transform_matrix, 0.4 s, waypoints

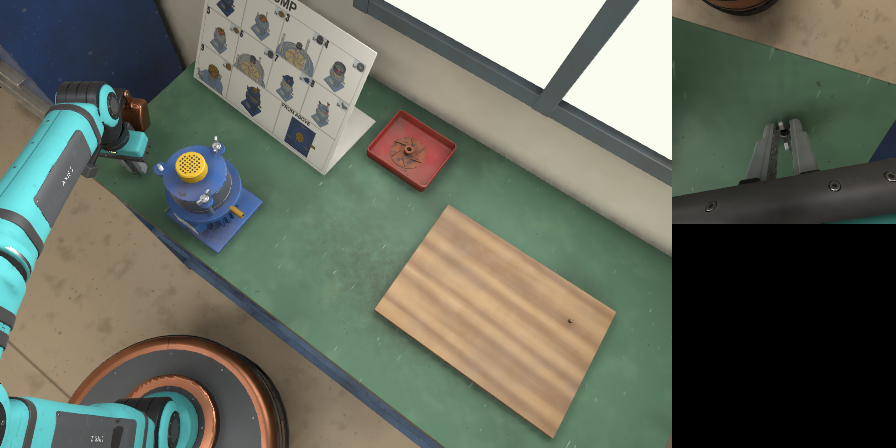R 584 170 15, 0 0 -100, -14 99 0, 15. Camera 226 -367 922, 36 8 -93, 27 -96 2
matrix: -0.990 -0.141 0.003 0.584 -0.141 0.990 0.000 0.170 -0.003 -0.001 -1.000 0.015; gripper: 0.015

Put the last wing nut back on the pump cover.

matrix: -0.990 -0.141 0.004 0.583 -0.141 0.990 0.000 0.171 -0.004 0.000 -1.000 0.038; gripper: 0.000
